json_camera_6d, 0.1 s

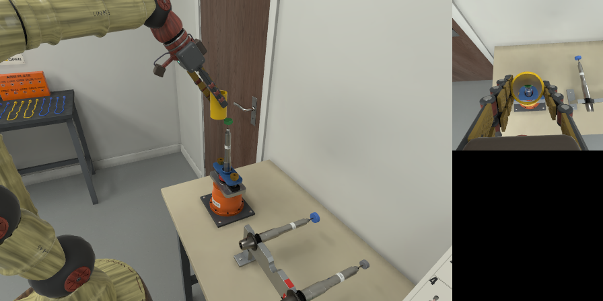R -25 -153 751, 50 59 63, 43 47 -77, 47. Camera 1506, 2 -86 -51
{"arm": {"position": [-0.025, -0.153, 0.751], "rotation": [0.754, -0.657, 0.022, 0.428, 0.465, -0.775], "gripper": 0.047}}

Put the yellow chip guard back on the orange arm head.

{"arm": {"position": [0.001, -0.160, 0.763], "rotation": [0.744, -0.668, 0.021, 0.440, 0.466, -0.768], "gripper": 0.036}}
